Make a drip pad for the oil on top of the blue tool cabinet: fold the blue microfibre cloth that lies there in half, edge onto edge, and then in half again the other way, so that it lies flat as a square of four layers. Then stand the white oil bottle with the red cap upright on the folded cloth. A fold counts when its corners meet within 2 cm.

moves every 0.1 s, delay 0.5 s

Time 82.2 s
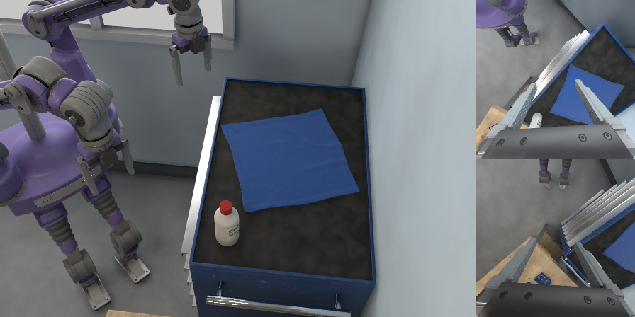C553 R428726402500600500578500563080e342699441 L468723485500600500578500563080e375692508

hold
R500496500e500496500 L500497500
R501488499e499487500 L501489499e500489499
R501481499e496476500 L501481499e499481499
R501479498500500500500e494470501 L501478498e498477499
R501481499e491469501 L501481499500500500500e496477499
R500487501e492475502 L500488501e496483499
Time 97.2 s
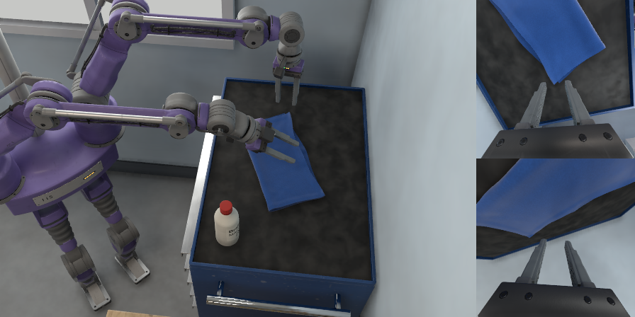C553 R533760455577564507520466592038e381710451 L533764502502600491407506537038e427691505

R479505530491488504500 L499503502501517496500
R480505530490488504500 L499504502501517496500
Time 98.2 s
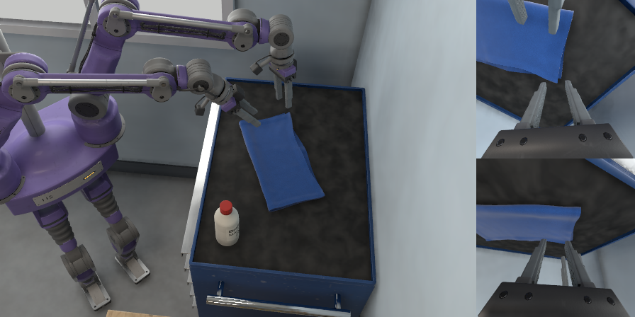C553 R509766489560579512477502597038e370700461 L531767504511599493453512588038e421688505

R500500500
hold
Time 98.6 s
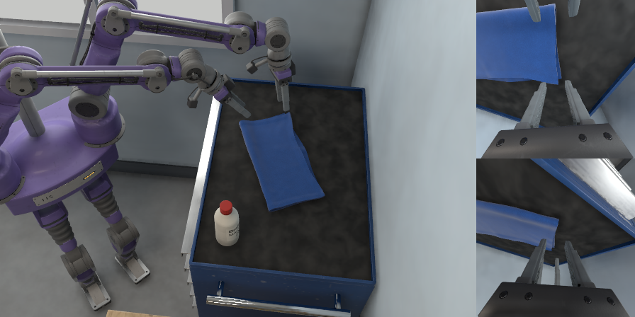C553 R503769498558581511466512593038e369699463 L531769505514599490471514595038e421688505

R507520494500496501500 L495520499501491498500
R506522495 L497522499501493498500
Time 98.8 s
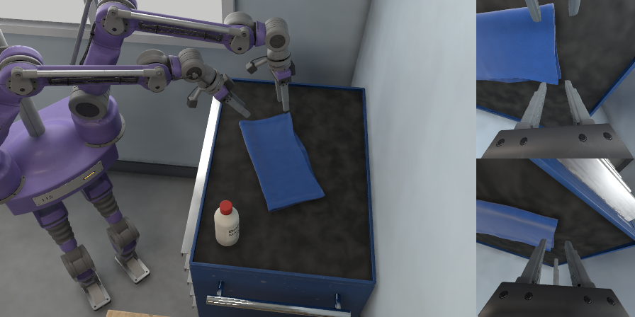C553 R503769498558581511466512593038e369699463 L531770505514599490470514595038e421688505

R503520498 L499520499501496499500
R501516500 L499516500
R500512500499500500488 L499512500500500500487
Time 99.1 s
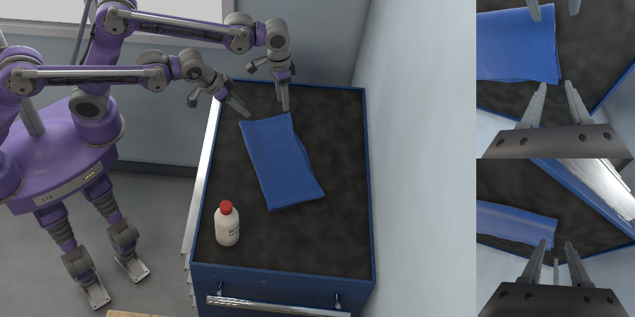C553 R503769498558581511466512593038e370699463 L531770505514599491469513594038e420688505

R500507500 L500506500
R500503500500500500475 L500503500500500500474
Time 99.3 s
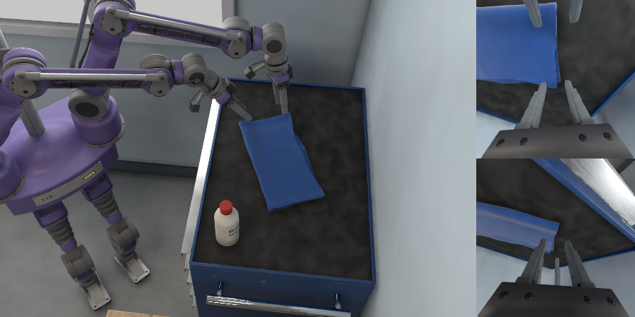C553 R504774497557581513463511592038e372701463 L530775504517598492463513592038e420687505

hold
R500504501500499501491 L501504500500500501462
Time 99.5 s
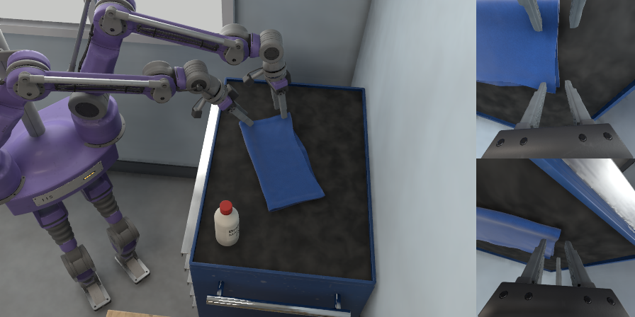C553 R505779496557581513463511592038e373702463 L530779504517598493461513591038e421688505

R500505501500499501493
R501505501501500501495 L501504500
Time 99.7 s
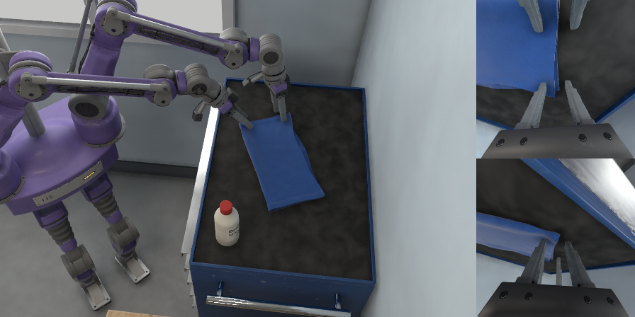C553 R505781496557581512463512592037e373702463 L530781504518598493461513591038e421688505

hold
hold
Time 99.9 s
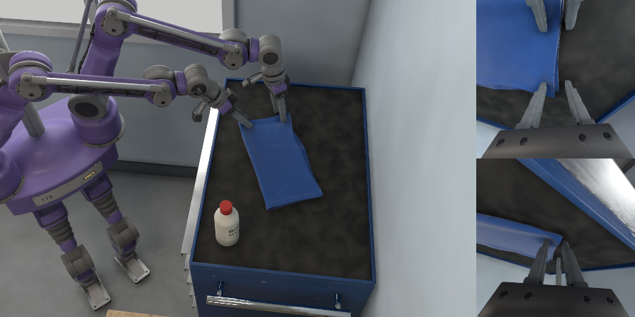C553 R505781496557581512463512592014e373702463 L530781504518598494461513591038e421688505

R502495498 L502495499500502500500
R503485496500501502500 L503484496501504500500
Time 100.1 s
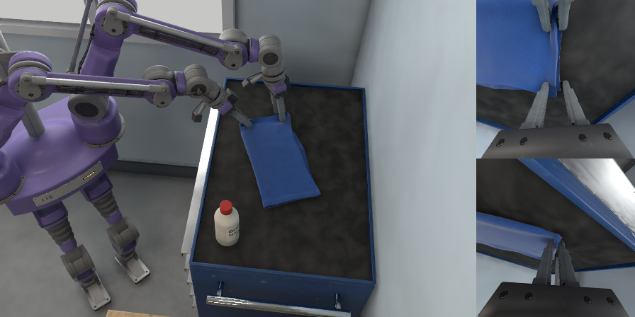C553 R505780496557581513462513592007e373702463 L530781504517598493461513591008e421688505

R504474492501502501490 L504473492501505501500
R504466489 L504466488501506501500
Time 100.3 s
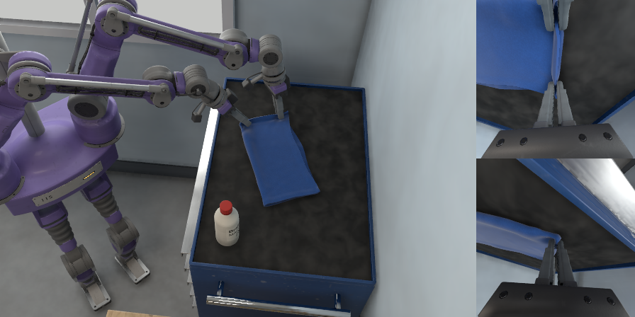C553 R505780496558581513462512592005e373702463 L529781504517598493461513591005e421688505

R504465486501501500500 L504464485501507500500
R506467484502502500500 L506466483501507500500
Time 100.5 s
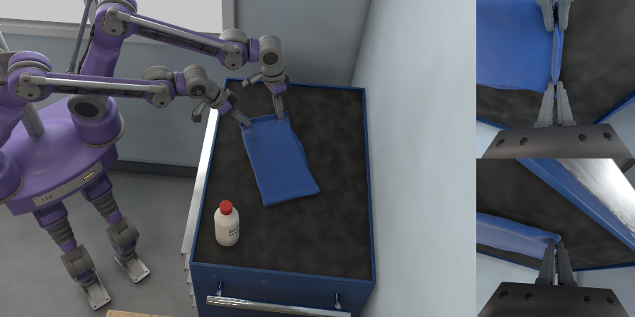C553 R505780496557581513462512592005e373702463 L529781504517598493461513591005e421688505

R507469482 L507469481500507500500
R507471480501502500500 L508471479500507500500
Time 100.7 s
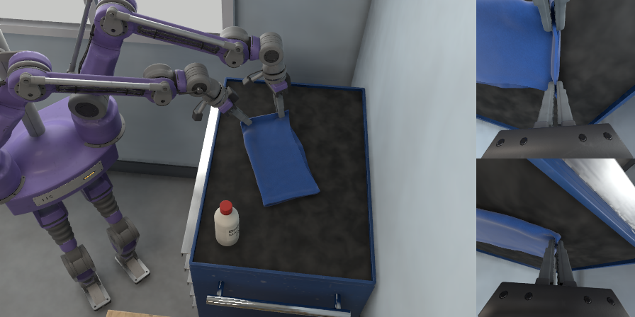C553 R506776495556582512463511592004e372702462 L530777503516598493465512593005e420688504

R507474480501502500500 L507474478501507499500
R507480482 L506480481501505499500
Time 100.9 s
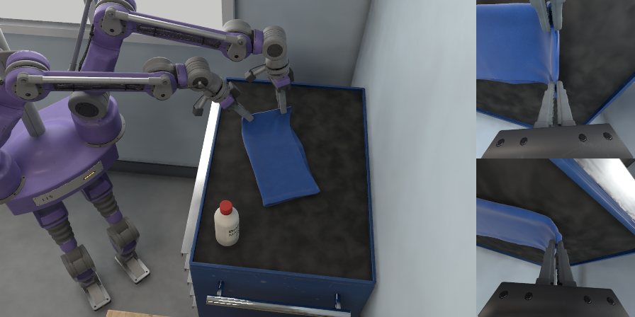C553 R507766491556582513464510593004e371701461 L531766499515599493470511595005e420688504

R504488489501501499500 L504488488500503500500
R502496496 L502496496
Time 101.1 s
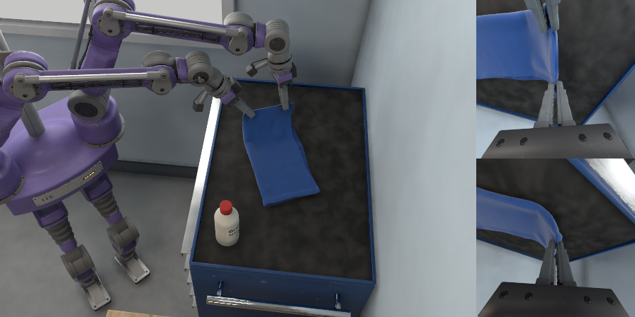C553 R508761489556582513465509593004e371700460 L533761496515599493474511596005e420688503

hold
R500500500 L500500500
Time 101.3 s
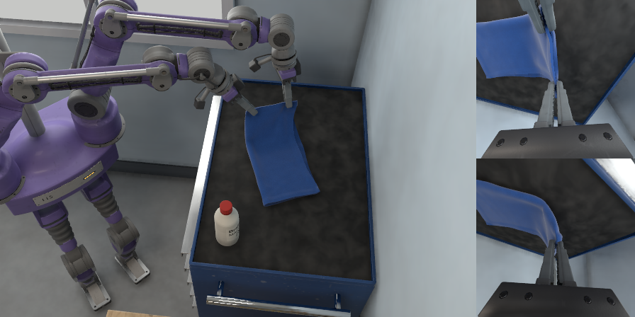C553 R510754484556582513467509594004e372701458 L534755491514599493479510597005e422689502

L500500500500501500500
hold
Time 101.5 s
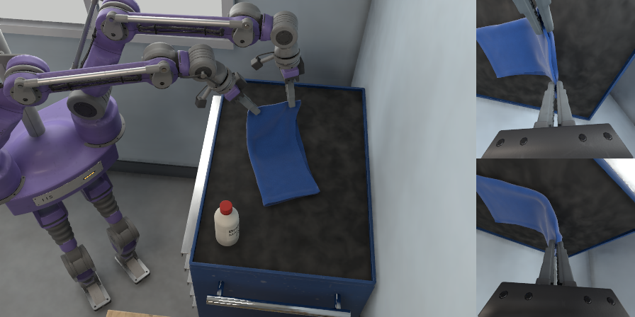C553 R511750480557582513467508594004e373702458 L536751487515599493482510598004e423690501

L500500500
R500500498 L501500498501501500500
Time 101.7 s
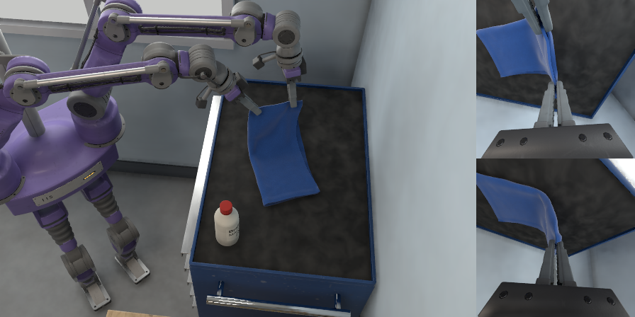C553 R511750480557581513468508594004e372702458 L536750487514599493483510598004e423690501

R503500487501501500500 L503500486504506500500
R506501474 L506501472507511500500
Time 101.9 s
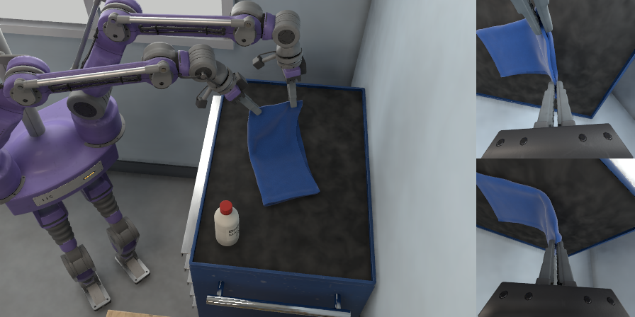C553 R511750480557581513468508594004e372701458 L536750487514599492483510598004e424690501

R508503465502501500500 L508503464509513499500
R509505462503502500500 L509505461510514499500
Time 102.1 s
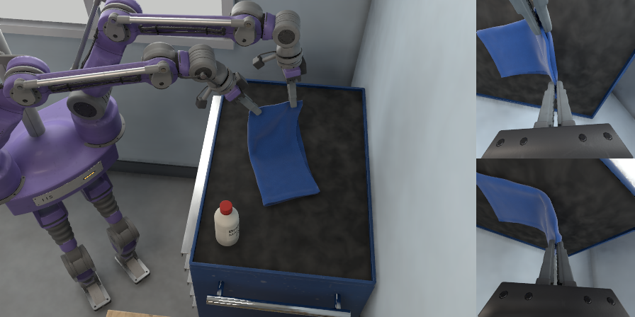C553 R511750480557581513468508594004e372701458 L536750487514599492483510598004e424690501

R508508461503502499500 L509508460510515499500
R508511461502502499500 L509511460510515498500
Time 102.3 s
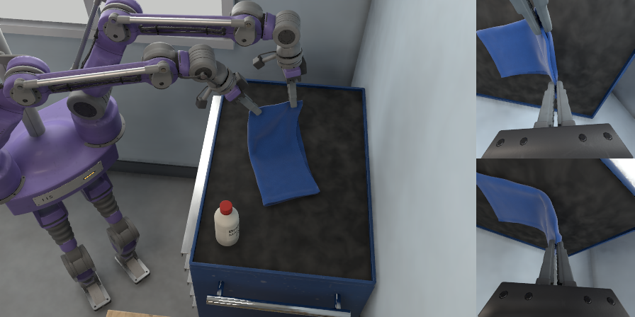C553 R511750479557581513468508594004e373702457 L536750486514599493485509598004e425690500

R509513460502502500500 L509514459509515497500
R509516460502502500500 L509517460509514497500
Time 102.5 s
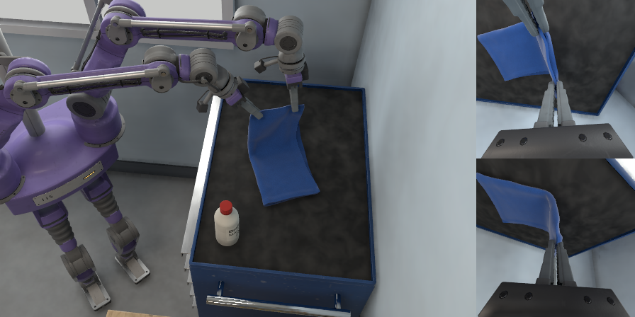C553 R513750472557581513468507595004e374703454 L538750479513599498494503600004e428693497

R508520462502502499500 L509520462509513497500
R507522465502502499500 L508522464508513496500
